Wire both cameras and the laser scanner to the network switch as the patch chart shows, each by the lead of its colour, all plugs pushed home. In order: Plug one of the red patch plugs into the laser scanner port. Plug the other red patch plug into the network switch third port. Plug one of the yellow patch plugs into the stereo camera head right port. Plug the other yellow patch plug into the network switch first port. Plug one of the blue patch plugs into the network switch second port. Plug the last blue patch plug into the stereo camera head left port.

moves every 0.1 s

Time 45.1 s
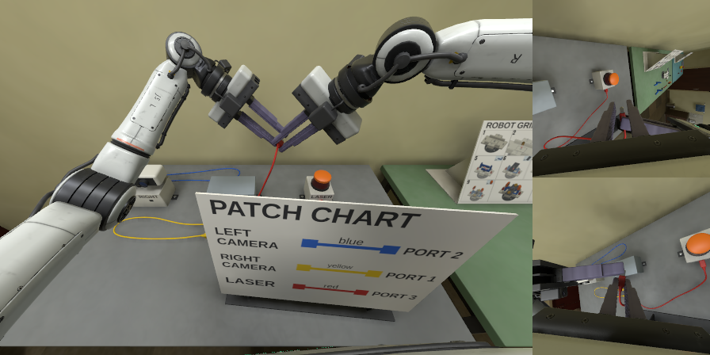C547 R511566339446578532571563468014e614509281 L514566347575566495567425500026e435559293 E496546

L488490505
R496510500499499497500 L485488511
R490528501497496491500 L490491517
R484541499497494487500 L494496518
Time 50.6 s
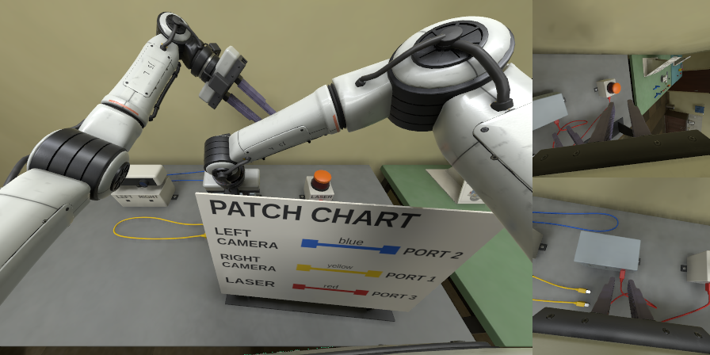C547 R484612335500593536600499500030e549517301 L507560360575566495566425500030e439544296 E496546

R495452488503502497500 L495496496
R493452488504502497500 L494494495
R491452489505501496500 L493493493
R489453489507502495500 L492491492
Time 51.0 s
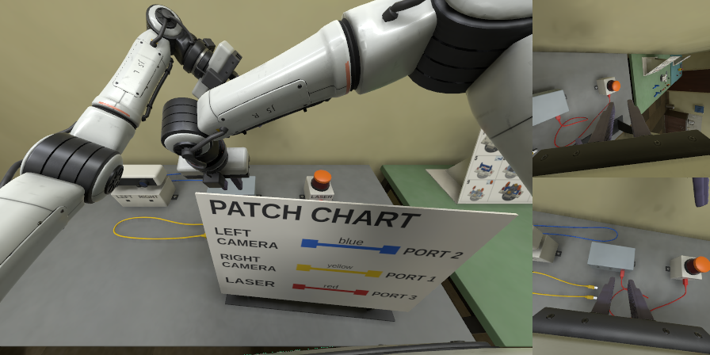C547 R480591329506590543600494498030e547504295 L504557358575566496566425501030e436545296 E496546

R488454490508502495500 L490490491
R489461492507502496500 L491490492
R491470494505502496500 L493492493
R494480497504501497500 L495494495e499501501
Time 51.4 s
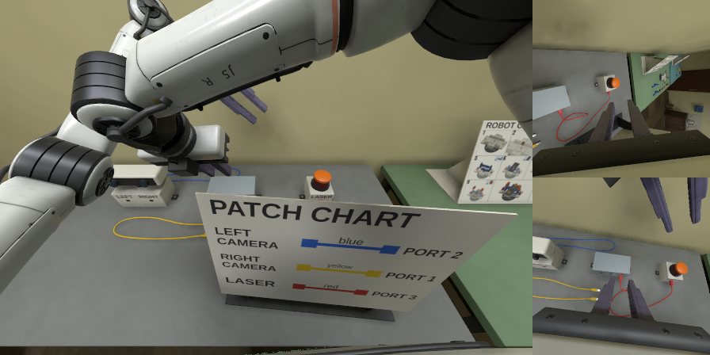C547 R476575326513585551599489494030e540496288 L500553354575566496566425500030e432546295 E496546

R496488498503501498500 L497497497
R499494500 L500499499
R499498500 L499499500
Re502503503
